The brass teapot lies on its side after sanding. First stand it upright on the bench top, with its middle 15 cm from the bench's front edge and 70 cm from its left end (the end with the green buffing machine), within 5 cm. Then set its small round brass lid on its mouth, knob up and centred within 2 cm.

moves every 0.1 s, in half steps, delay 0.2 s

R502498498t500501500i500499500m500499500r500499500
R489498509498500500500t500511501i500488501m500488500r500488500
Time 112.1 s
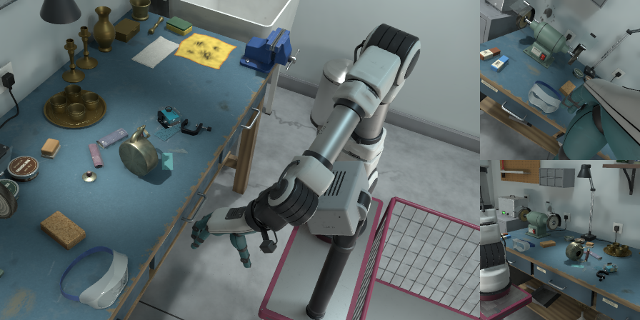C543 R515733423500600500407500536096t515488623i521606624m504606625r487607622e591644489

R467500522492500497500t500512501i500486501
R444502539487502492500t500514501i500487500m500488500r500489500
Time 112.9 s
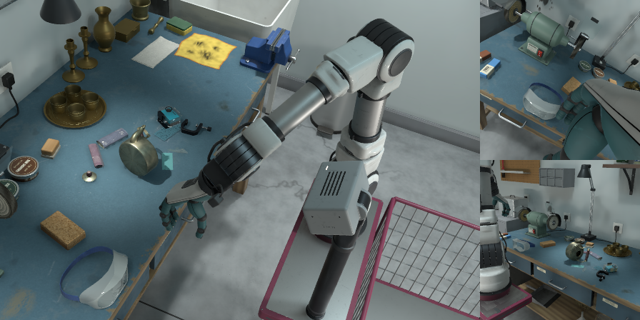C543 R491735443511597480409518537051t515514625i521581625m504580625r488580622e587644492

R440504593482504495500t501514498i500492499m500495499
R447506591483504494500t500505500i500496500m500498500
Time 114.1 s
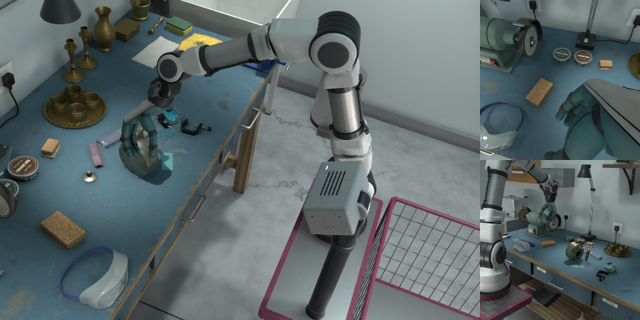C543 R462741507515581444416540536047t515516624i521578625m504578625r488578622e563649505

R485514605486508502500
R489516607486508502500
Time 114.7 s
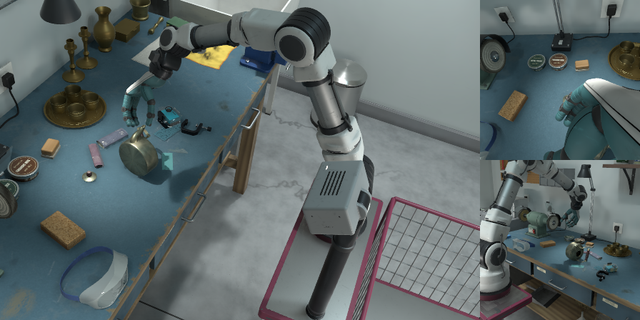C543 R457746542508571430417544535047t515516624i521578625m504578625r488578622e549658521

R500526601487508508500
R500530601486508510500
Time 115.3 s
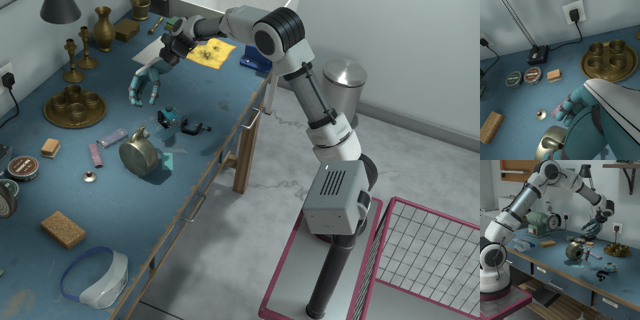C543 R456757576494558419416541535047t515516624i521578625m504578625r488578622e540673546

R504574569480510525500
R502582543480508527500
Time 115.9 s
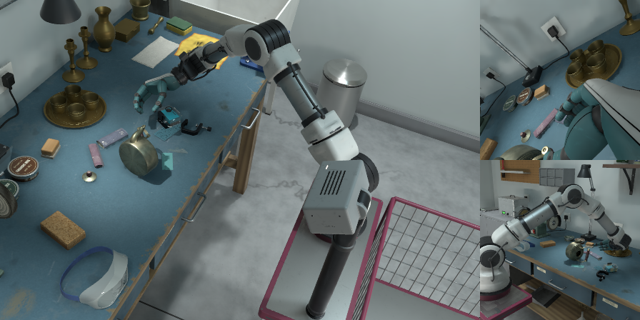C543 R455780591474535410410524535047t515516624i521578625m504578625r488578622e539696571

R501510490
hold
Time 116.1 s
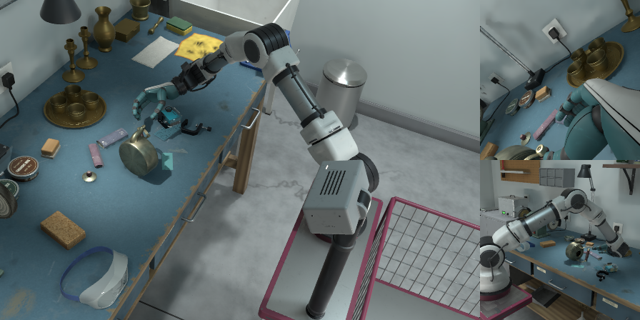C543 R455784589472532409409520535047t515516624i521578625m504578625r488578622e539699573

R500496498
R500496498
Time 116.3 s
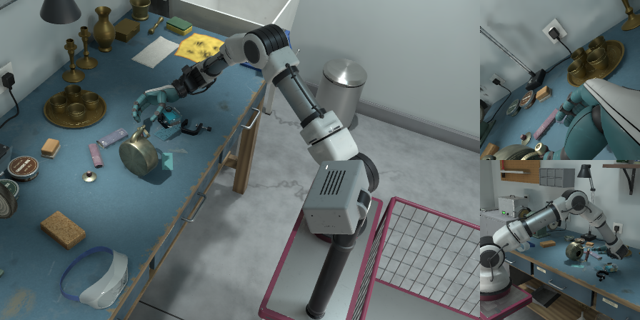C543 R455785589472532409409520536047t515516624i521578625m504578625r488578622e539699573

hold
hold
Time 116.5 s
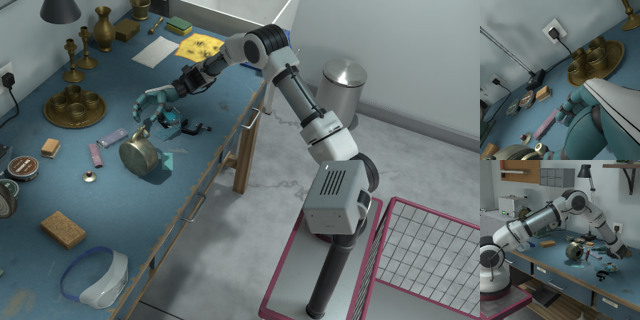C543 R455785589472532409409520536047t515516624i521578625m504578625r488578622e539699573

hold
R501494496
R501492494
hold
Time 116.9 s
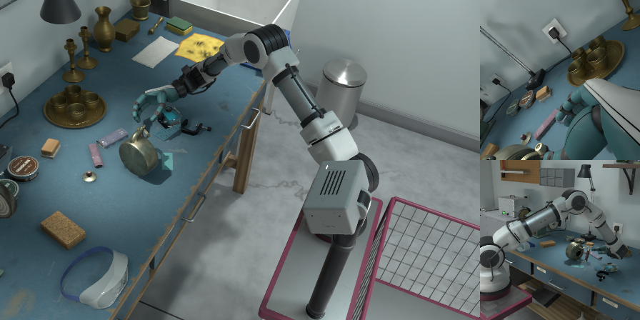C543 R455784589472532409409520536047t515516624i521578625m504578625r488578622e539699573

hold
hold
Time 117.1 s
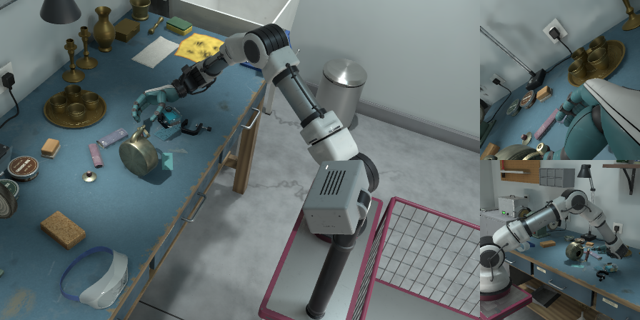C543 R455784588472532409409520536047t515516624i521578625m504578625r488578622e539698573

R499506476t500505500i500495500m500495500r500495500
R495516451
R490518440500498500500t500505500i500495500m500495500r500495500
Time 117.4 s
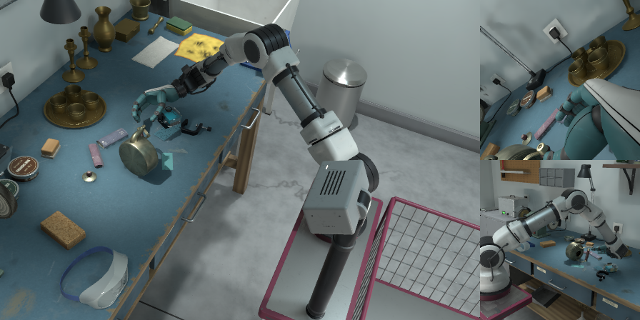C543 R455785587472532409409520536045t515517624i521577625m504577625r488577622e538698572

R490516444t500504500i500495500m500495500r500495500e482500483
R491516448t500504500i500496500m500495500r500494500e482500483
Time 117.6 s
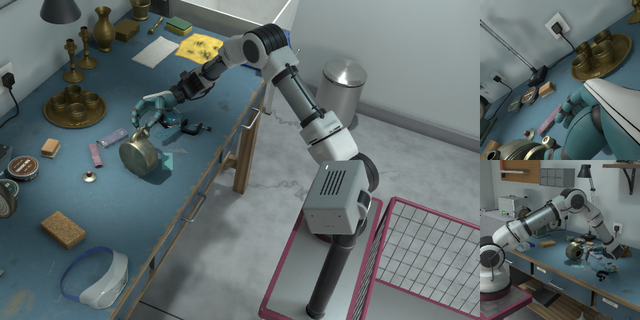C543 R454787580472532409409520535037t515520624i521573625m504573625r488573622e537697571

R490512456i500495500m500495500r500495500
R495504475t500504500i500495500m500495500r500494500
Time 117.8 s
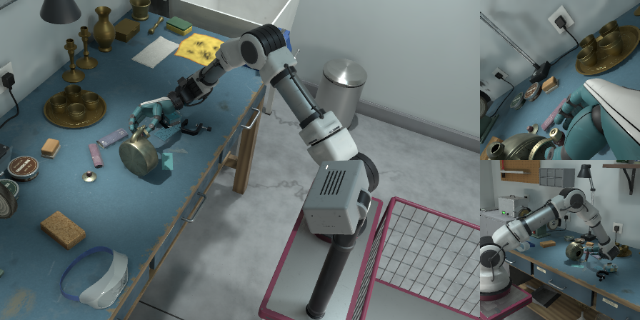C543 R452789575473532409408521535032t515523624i521570625m504570625r488570622e535697569

Rt500504500i500495500m500495500r500494500
Rt500504500i500495500m500495500r500494500
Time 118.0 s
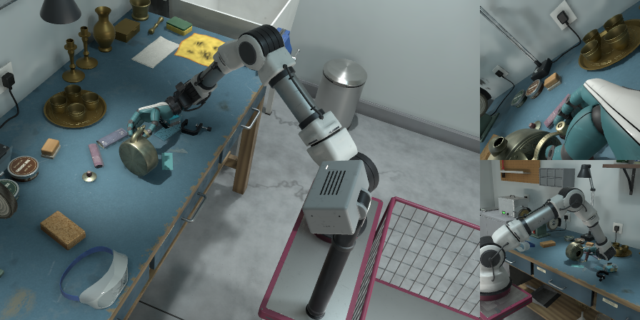C543 R452790572473532409408520535027t515525624i521567625m504567625r488566622e535697568

Rt499504500i500495500m500495500r500494500
Rt499504500i500495500m500495500r500494500
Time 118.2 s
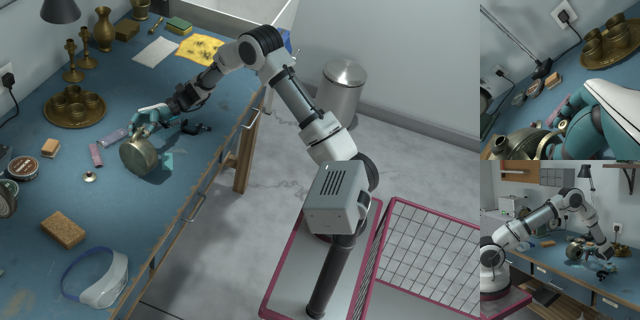C543 R452790572473532409409520535021t516527624i521564625m504563625r488562622e535697568

Rt500504500i500495500m500495500r500494500
Rt500505500i500495500m500495500r500500499
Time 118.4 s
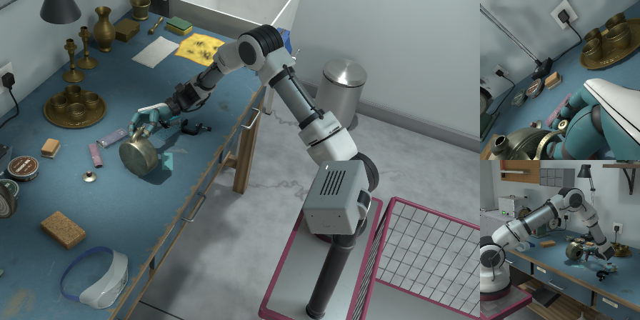C543 R452790572473532409408520535015t515530624i521560625m504560625r487559622e535697568

Rt500505500i500495500m500495500
Rt500505500i500495500m500495500
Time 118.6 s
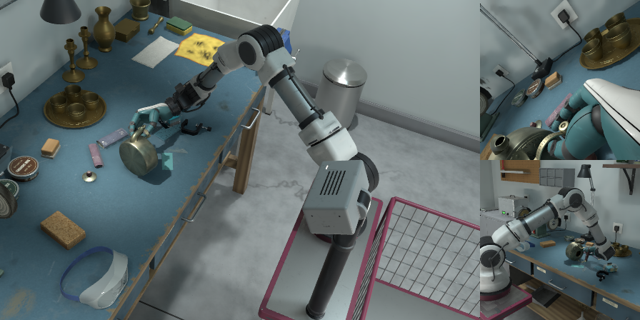C543 R452790572473532409408520535010t515532624i521557625m504557625r487557622e535697568

Rt500505500i500495500m500495500
Rt500505500i500496500
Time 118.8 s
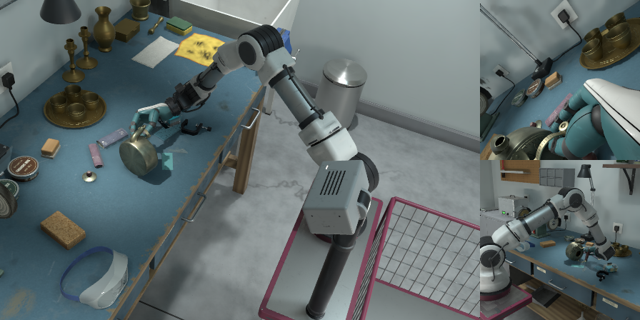C543 R452790572473532409408521535003t515535624i521554626m504554626r487559621e535697568

Rt500503500
Rt501510496i499493497m500497498r500499500
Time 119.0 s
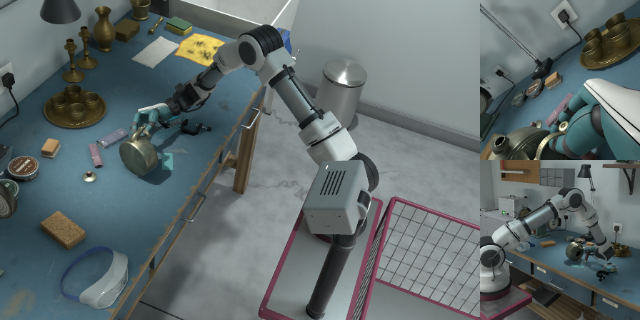C543 R452790572473532409408521535000t515538625i521552626m504551626r487559621e535697568

Rt503525488i498485492m500493496r500497499
Rt505537479i498478488m501490494r501495498
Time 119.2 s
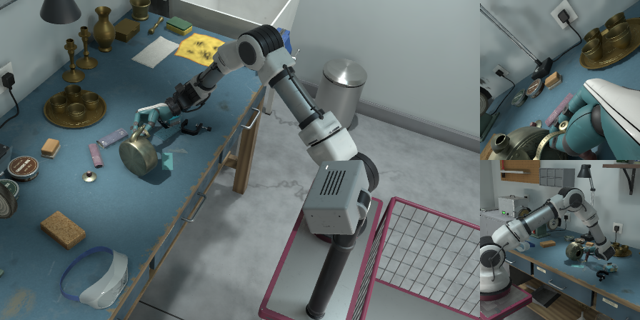C543 R452790572473532409408521535000t515539624i521551626m504550625r487559621e535697568

Ri500477488r501495498
R502498498502498500500i501475487m501492495
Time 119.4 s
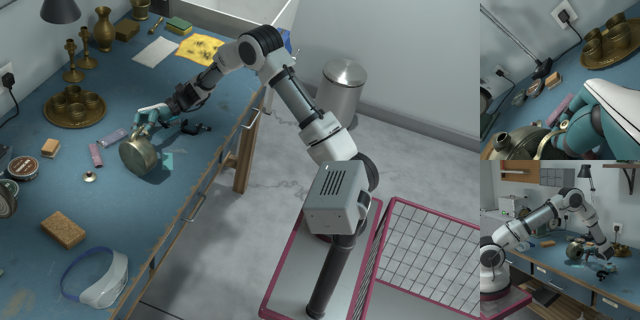C543 R452790572473532409408520535000t514543623i517551625m504548624r488557621e535697568

R499494496505498497500t504525487i499478489m500493496r500498499
R495488491509498493500t503521490i498482491m499495497r500499500
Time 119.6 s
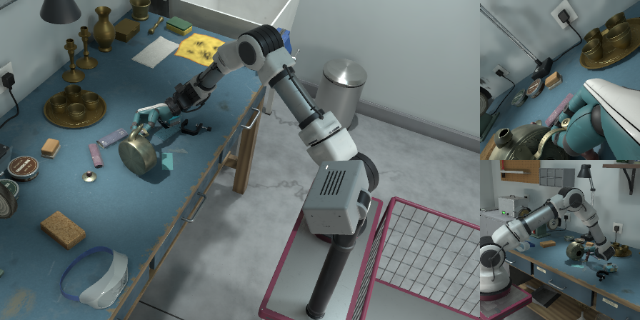C543 R452790572473532409408520534000t515544622i521551625m506548624r488556620e535697568

R494482487514498490500
R492480485518498486500t503524488i498480490m499494497
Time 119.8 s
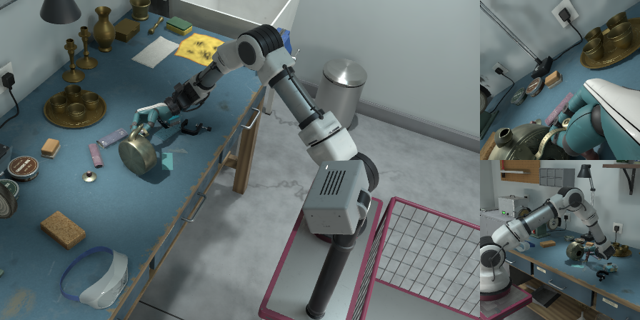C543 R451790571474535410409522534000t516544623i521551625m506548624r488556620e534695566

R487478478523498483500t504528485i498478489m499493496r500498499
R485478476525496479500t505531482i497476487m500492495r500497499
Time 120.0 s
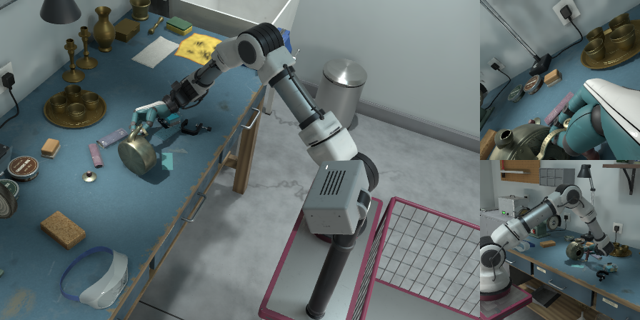C543 R450788570477542412409524535000t515544623i521550625m505548624r488556621e534692562

R482476471527496478500t505532481i497475486m500491495
R482478471529496478500i497474486r500498499
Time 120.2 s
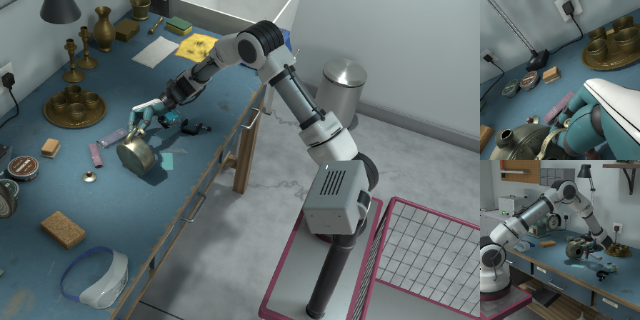C543 R449787567482551416411527536000t515545622i521551625m505547623r488555620e532687556

R484480471529496478500i497476487r500497499
R486482472529496478500r500498500
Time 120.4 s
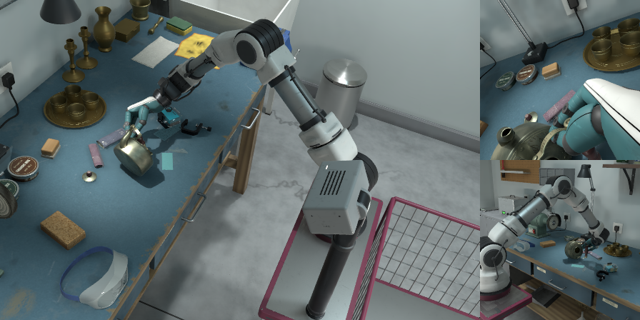C543 R447785565488561422413531538000t516545622i522551625m508547624r488554620e531683548

R488480472529498478500t504532481
R488480472529498478500
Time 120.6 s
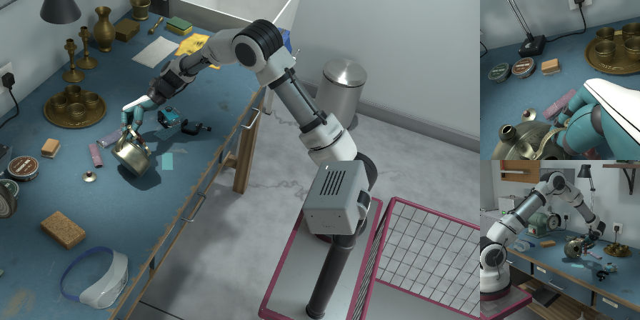C543 R445784562494570429415534540000t516545622i521551626m507547624r488553620e529680541

R490482472530496476500r500498500
R490484470530496476500t505533480
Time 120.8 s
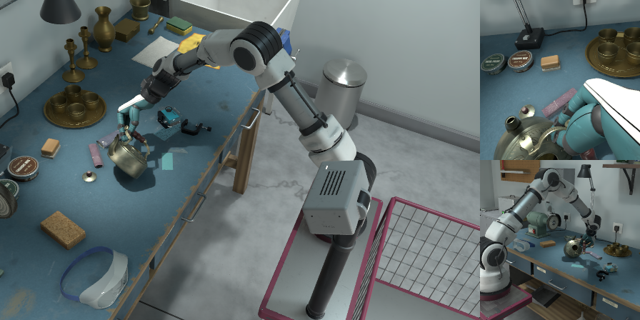C543 R444783560501577437418536544000t516545622i521551626m507547624r488552620e528677533

R490486470529496478500
R490486470529496478500r500498500
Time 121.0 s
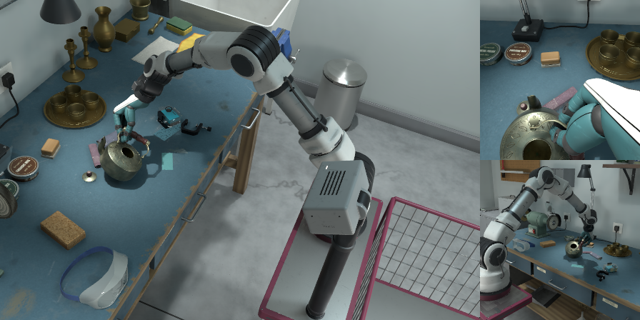C543 R443782557509583446421539547000t516545622i521551626m507547624r488551620e526677524

R491486466530496476500
R491490466530496476500e472522415
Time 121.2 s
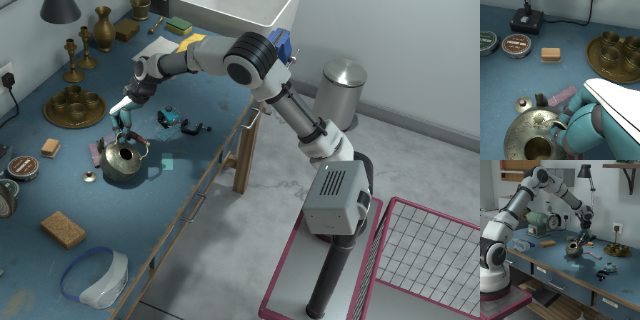C543 R442781555517588455423540550000t516545622i521551626m507547624r488550620e523677516

R489492466529494478500r500498499e471528417
R489494464529494478500
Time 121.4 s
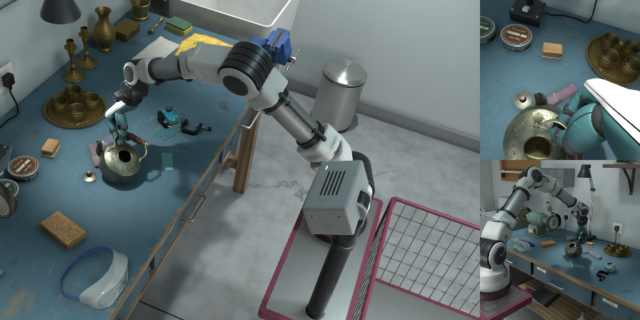C543 R442780552525590465426541554000t516545622i521551626m507547624r488549620e521679507

R491496464530496476500
R493498465528496476500
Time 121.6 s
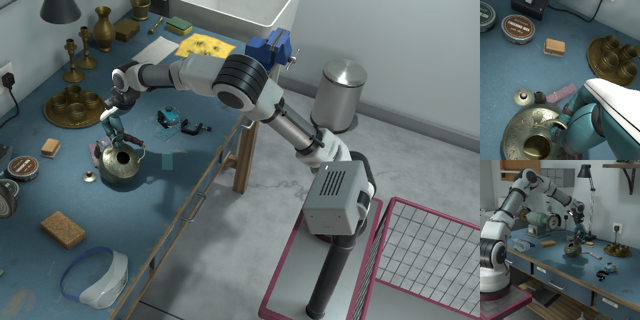C543 R441779548533591476428541557000t516545622i521551626m507547624r488548619e518682498

R495496467527494478500
R497492467527492478500
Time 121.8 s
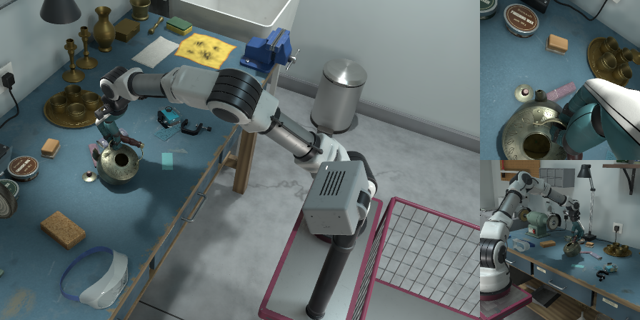C543 R440779545542590486432541560000t516545622i521551626m507547624r488548619e515686491

R501488466527486480500
R505484464525480483500
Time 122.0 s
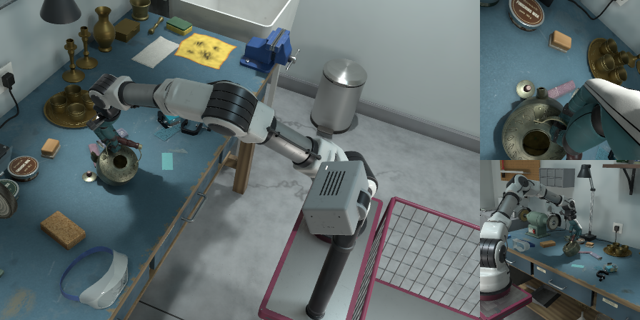C543 R440779542549587496433540562000t516545622i521551626m507547624r488548619e513690484

R512480459520474487500
R517480454515470492500t504533480
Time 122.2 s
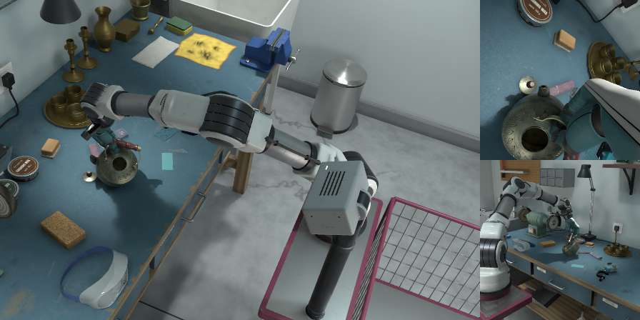C543 R440777539555583508431539561000t516545622i521551626m507547624r488548619e514692478

R521478448508468497500
R526480443502466498500
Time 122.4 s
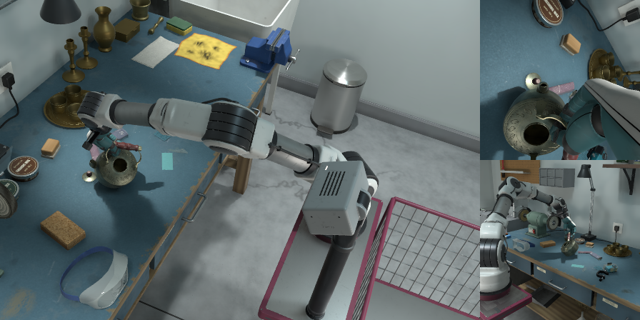C543 R442775534556581520426538555000t516545622i521551626m507547624r488549620e517690473

R530482446500468498500
R531488450500472500500e545464470
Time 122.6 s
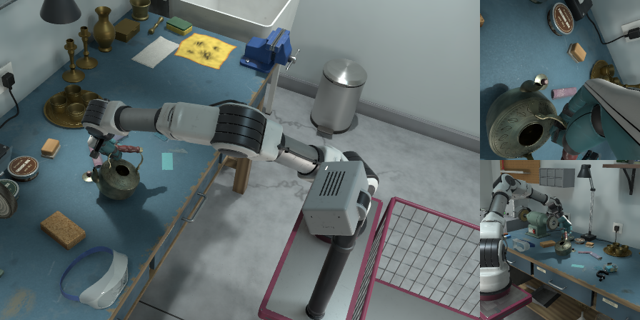C543 R444774529553580528419538546000t516545622i521551626m507547624r488549620e522686468

R531494454500476500500
R530498458498480500500
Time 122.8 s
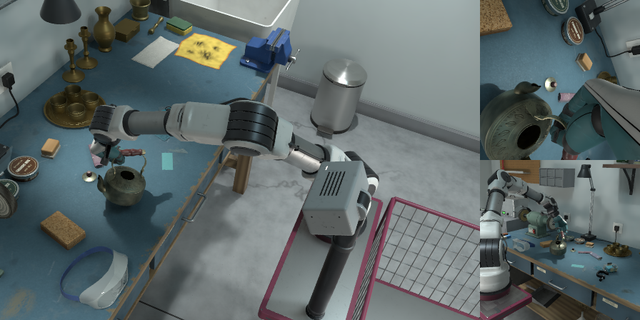C543 R447773523550580534415538537000t516545622i521551626m507547624r488549620e527681465

R525500467498488500500
R517500478500494500500
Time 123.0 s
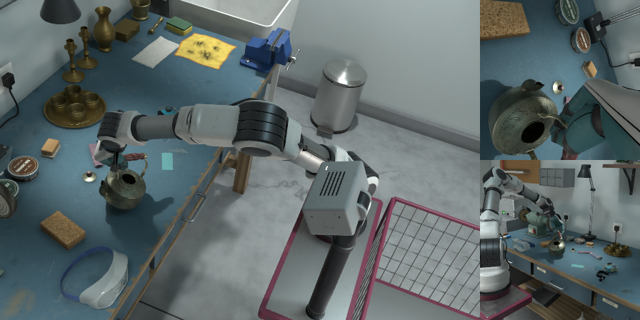C543 R451773519547580537412538530000t516545622i521551626m507547624r487549620e531678463

R508500489
hold
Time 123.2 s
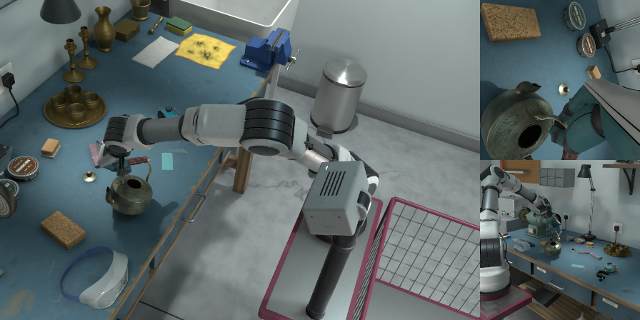C543 R452774516546580539412538527000t516545622i521551626m507547624r487549620e533677461

hold
hold
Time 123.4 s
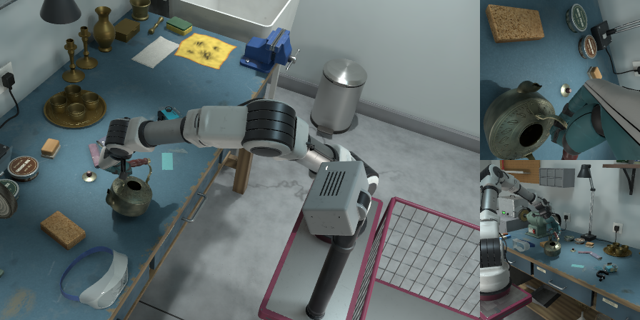C543 R452774516546580539412538527000t516545622i521551626m507547624r487549620e533677461

hold
hold
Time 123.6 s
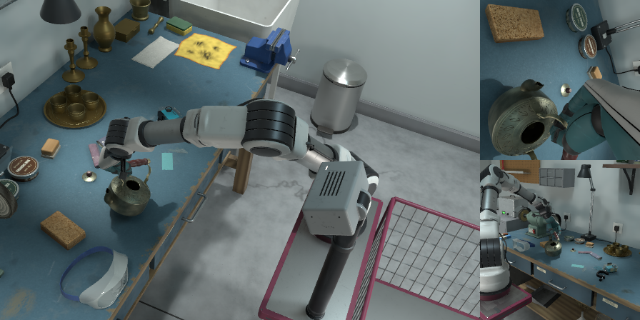C543 R453774516546580539412538527000t516545622i521551626m507547624r487549620e533677461

R504494501
hold
